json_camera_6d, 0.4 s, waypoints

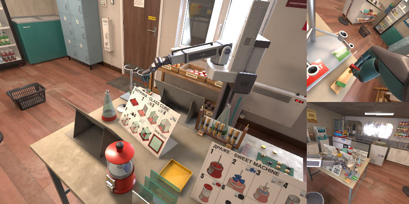R -74 -188 1604, -3 84 54, -93 -23 29, 7, tips 16 36 121, 21 58 122, 4 58 123, -12 53 120, -28 55 107. Base. Camera 845, 7 -83 -55
{"arm": {"position": [-0.074, -0.188, 1.604], "rotation": [-0.367, 0.491, -0.790, -0.929, -0.226, 0.292], "gripper": 0.007, "thumb": [0.016, 0.036, 0.121], "index": [0.021, 0.058, 0.122], "middle": [0.004, 0.058, 0.123], "ring": [-0.012, 0.053, 0.120], "little": [-0.028, 0.055, 0.107]}, "base": [0.000, 0.000, 0.000]}

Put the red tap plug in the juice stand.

{"arm": {"position": [-0.065, -0.192, 1.577], "rotation": [-0.060, 0.540, -0.839, -0.998, -0.054, 0.036], "gripper": 0.000, "thumb": [0.018, 0.057, 0.112], "index": [0.020, 0.045, 0.118], "middle": [0.004, 0.049, 0.119], "ring": [-0.012, 0.053, 0.119], "little": [-0.028, 0.055, 0.107]}, "base": [0.000, 0.000, 0.000]}
